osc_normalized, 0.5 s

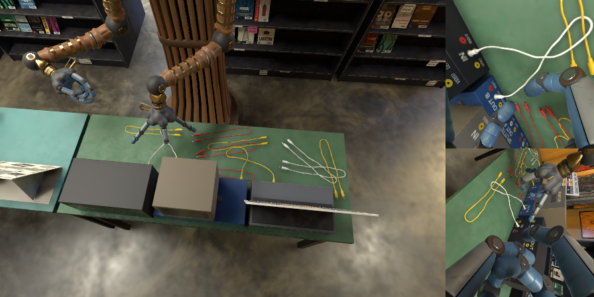R 444 -377 1041, 33 86 -40, 87 -10 49, 0, tips 0 17 152, 17 0 179, 0 -24 111, -17 0 179. L 564 -24 921, 40 0 -92, -83 -42 -36, 26, tips 0 23 163, 146 0 158, 0 -22 162, -144 0 159. Base. Camera 1104 346 2061, -41 -7 -91, -11 99 -3

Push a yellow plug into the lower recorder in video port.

[0.000, 0.000, 0.000, 0.000, 0.000, 0.000, 1.00, 0.000, -0.004, 0.019, 0.000, 0.000, 0.000, 0.000, 0.000, 0.000, 0.000, 0.000, 0.000, -0.324, 0.234, -0.219, 0.121, 0.392, -0.403, 0.74, 0.000, 0.000, 0.000, 0.000, 0.000, 0.000, 0.000, 0.000, 0.000, 0.000, 0.000, 0.000, 0.000, 0.000, 0.000]
